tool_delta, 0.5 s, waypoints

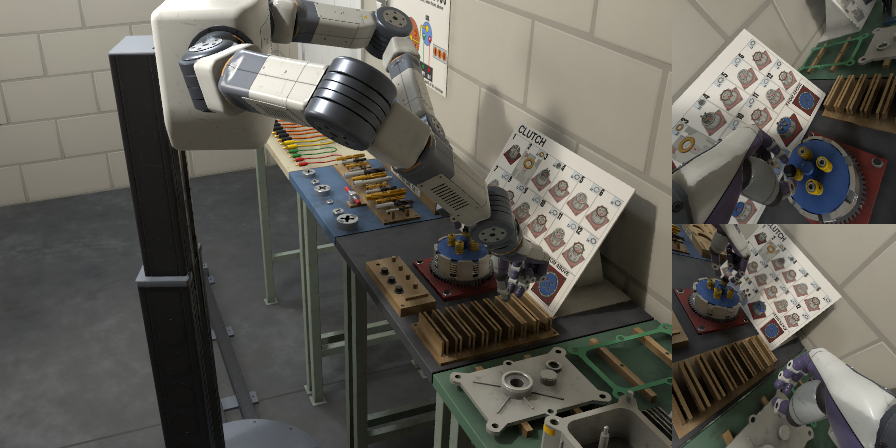R 292 724 1113, 1 100 0, 72 -1 69, 10, tips 15 34 124, 23 59 125, 6 59 126, -10 40 66, -21 39 59. L 270 767 1450, -1 100 0, -98 -1 21, 12, tips 14 -28 124, 15 -66 126, 7 -44 72, -10 -40 65, -22 -39 59. Base. Camera 1746, -1 46 89, 100 2 0

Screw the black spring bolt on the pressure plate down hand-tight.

R499500500t501500500r500500500l501500499 L500500500500501368499t500501500i500500500m500501502r500500500l500500500
